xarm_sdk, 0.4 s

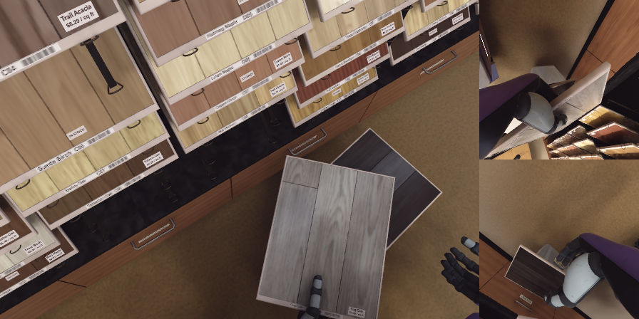R 338 -632 420, 97 14 -18, -18 -2 -98, 106, tips 26 16 217, 36 148 219, 7 148 220, -22 149 213, -49 153 191. L 514 -153 456, 68 -64 36, -27 24 93, 13, tips 28 -69 216, 38 -108 221, 7 -108 220, -22 -105 213, -48 -100 191. Camera 533 125 1899, 30 -19 -93, -53 -85 0
right.set_servo_cartesian([337.6, -631.8, 420.3, -100.2, 0.1, -82.0])
right.set_gripper_position(536)
right.move_thumb(25.9, 15.7, 217.5)
right.move_index(36.5, 147.9, 219.4)
right.move_middle(6.9, 147.5, 219.5)
right.move_ring(-22.2, 149.1, 212.6)
right.move_little(-48.5, 152.7, 191.3)
left.set_servo_cartesian([513.8, -153.2, 456.3, 69.0, -0.4, 46.9])
left.set_gripper_position(67)
left.move_thumb(27.8, -68.8, 215.7)
left.move_index(37.7, -108.5, 220.7)
left.move_middle(6.9, -107.8, 220.2)
left.move_ring(-21.5, -105.2, 213.3)
left.move_little(-47.9, -99.9, 190.9)

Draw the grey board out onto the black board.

right.set_servo_cartesian([337.6, -631.7, 420.8, -100.3, 0.1, -82.0])
right.set_gripper_position(537)
right.move_thumb(25.9, 15.5, 217.4)
right.move_index(36.5, 148.2, 219.4)
right.move_middle(6.9, 147.8, 219.5)
right.move_ring(-22.2, 149.3, 212.7)
right.move_little(-48.4, 152.7, 191.3)
left.set_servo_cartesian([550.0, -163.6, 421.7, 66.1, -0.9, 32.0])
left.set_gripper_position(0)
left.move_thumb(29.7, -92.1, 207.3)
left.move_index(35.5, -86.0, 213.4)
left.move_middle(7.1, -93.8, 215.2)
left.move_ring(-21.0, -100.0, 211.5)
